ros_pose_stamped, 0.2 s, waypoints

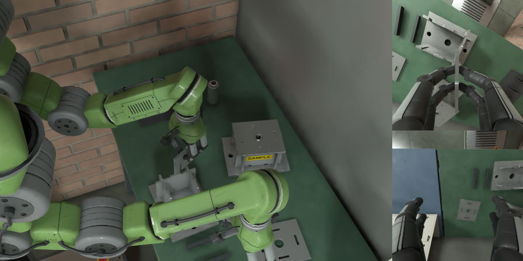R 457 -326 242, 0 0 -100, 0 100 0, 126, tips 18 -74 147, 18 74 147, -18 74 147, -18 -74 147. L 456 9 177, 0 1 -100, -40 92 1, 0, tips 19 6 146, 18 -9 146, -18 -9 146, -18 7 146. Base. Camera 184 -658 1223, 24 55 -80, 92 -39 1
right_pose: {position: {x: 0.4571, y: -0.3256, z: 0.2419}, orientation: {x: 0.000, y: -1.000, z: 0.000, w: 0.001}}
right_gripper: {position: 0.1261}
right_thumb: {thumb_x: 0.0184, thumb_y: -0.0738, thumb_z: 0.1467}
right_index: {index_x: 0.0184, index_y: 0.0737, index_z: 0.1467}
right_middle: {middle_x: -0.0184, middle_y: 0.0737, middle_z: 0.1467}
right_ring: {ring_x: -0.0184, ring_y: -0.0737, ring_z: 0.1467}
left_pose: {position: {x: 0.4556, y: 0.0089, z: 0.1767}, orientation: {x: -0.202, y: 0.979, z: 0.004, w: 0.003}}
left_gripper: {position: 0.0000}
left_thumb: {thumb_x: 0.0187, thumb_y: 0.0065, thumb_z: 0.1462}
left_index: {index_x: 0.0184, index_y: -0.0089, index_z: 0.1461}
left_middle: {middle_x: -0.0184, middle_y: -0.0086, middle_z: 0.1459}
left_ring: {ring_x: -0.0184, ring_y: 0.0071, ring_z: 0.1456}
base: {forward: 0.0000, left: 0.0000, turn_left: 0.000}

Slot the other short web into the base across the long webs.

right_pose: {position: {x: 0.4570, y: -0.3259, z: 0.2418}, orientation: {x: 0.000, y: -1.000, z: -0.001, w: 0.001}}
left_pose: {position: {x: 0.4326, y: -0.0432, z: 0.1778}, orientation: {x: -0.109, y: 0.994, z: 0.000, w: 0.000}}
left_thumb: {thumb_x: 0.0186, thumb_y: -0.0166, thumb_z: 0.1326}
left_index: {index_x: 0.0184, index_y: 0.0242, index_z: 0.1254}
left_middle: {middle_x: -0.0184, middle_y: 0.0225, middle_z: 0.1269}
left_ring: {ring_x: -0.0184, ring_y: -0.0219, ring_z: 0.1276}
